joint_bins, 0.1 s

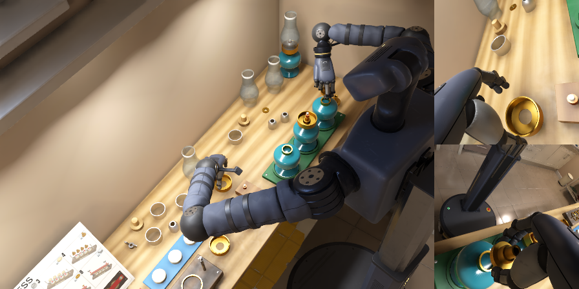R joints 60 57 -69 87 109 -98 -110, 439 -305 200, 0 0 -100, -76 65 0, 37, tips 16 20 124, 24 71 125, 6 72 125, -10 43 56, -22 42 51. L joints 62 49 -97 90 76 -26 -8, 527 185 66, 0 1 -100, -63 78 1, 83, tips 15 3 124, 24 -96 125, 7 -96 125, -10 -40 66, -21 -39 60. Torso joints 858. Base. Camera -246 708 1479, 50 -34 -79, -68 -73 -11

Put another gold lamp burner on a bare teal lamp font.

138 121 114 127 121 117 100 59 128 128 128 128 128 128 128 128 128 128 128 128 128 128 128 128 128 128 128 128 128 128 221 128 128 128 128 128 128 128 128 128 128 128 128 128 128 128 129 128 128 128
